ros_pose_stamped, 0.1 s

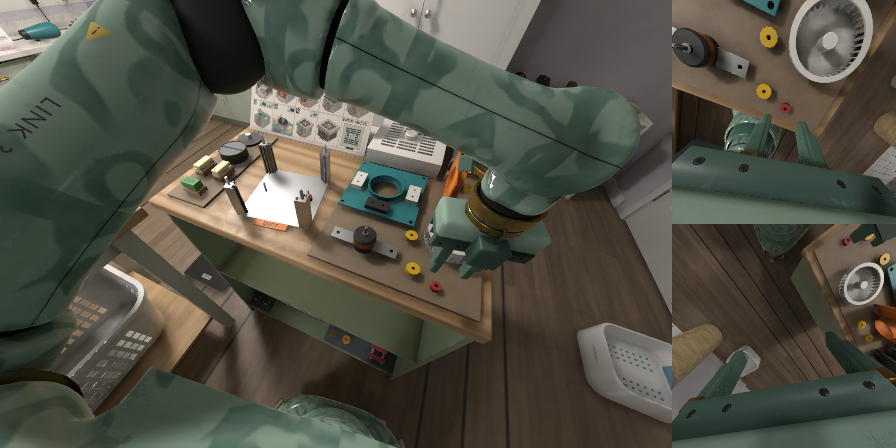R 419 -359 1113, 0 0 -100, 50 87 0, 110. L 394 -114 948, 0 1 -100, 0 -100 -1, 35. Base. Head 14 51. Camera 186 18 1261, 61 16 -78, 25 -97 0
right_pose: {position: {x: 0.4188, y: -0.3595, z: 1.1132}, orientation: {x: 0.258, y: 0.966, z: -0.001, w: 0.001}}
right_gripper: {position: 0.1100}
left_pose: {position: {x: 0.3942, y: -0.1135, z: 0.9476}, orientation: {x: -1.000, y: -0.001, z: -0.002, w: 0.004}}
left_gripper: {position: 0.0350}
base: {forward: 0.0000, left: 0.0000, turn_left: 0.000}
head: {pan: 0.249, tilt: 0.887}

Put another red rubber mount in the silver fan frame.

right_pose: {position: {x: 0.4188, y: -0.3594, z: 1.1133}, orientation: {x: 0.258, y: 0.966, z: -0.001, w: 0.001}}
left_pose: {position: {x: 0.3939, y: -0.1139, z: 0.9221}, orientation: {x: -1.000, y: 0.000, z: 0.002, w: -0.002}}
left_gripper: {position: 0.0317}
